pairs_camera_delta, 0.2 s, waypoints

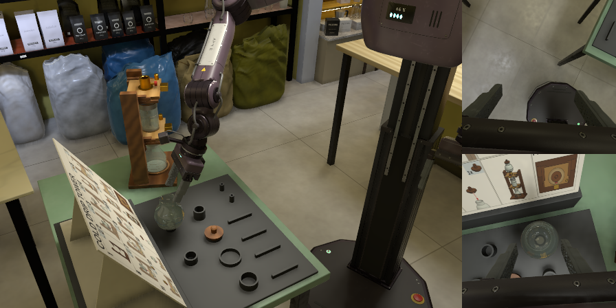R -157 98 1159, -42 84 36, -38 -52 77, 66. L 496 91 958, -22 93 31, -77 -36 53, 110. Base. Camera 866, 0 -83 -56

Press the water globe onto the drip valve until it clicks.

R: position x=+0 y=+0 z=+0 rotation rx=-0.1 ry=+0.0 rz=+0.0 | L: position x=+0 y=+0 z=+0 rotation rx=+0.0 ry=+0.0 rz=+0.0 | base forward=+0 left=+0 turn_left=+0.0
